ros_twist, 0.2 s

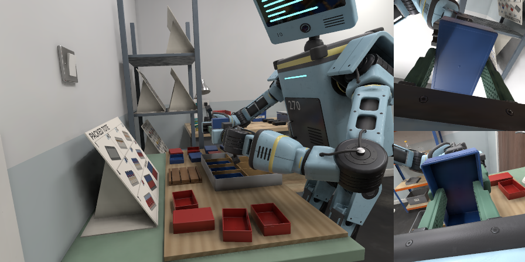R 442 8 192, -4 100 0, 100 4 0, 40. L 441 24 192, 4 -100 0, 100 4 0, 64. Base. Camera 610 909 344, -8 -98 -16, -99 9 -5

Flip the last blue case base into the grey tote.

right_twist: {linear: {x: 0.000, y: 0.000, z: 0.000}, angular: {x: 0.00, y: 0.00, z: 0.00}}
right_gripper: {position: 0.044}
left_twist: {linear: {x: 0.000, y: 0.000, z: 0.000}, angular: {x: 0.00, y: 0.00, z: 0.00}}
left_gripper: {position: 0.082}
cmd_vel: {linear: {x: 0.000, y: 0.000}, angular: {z: 0.00}}
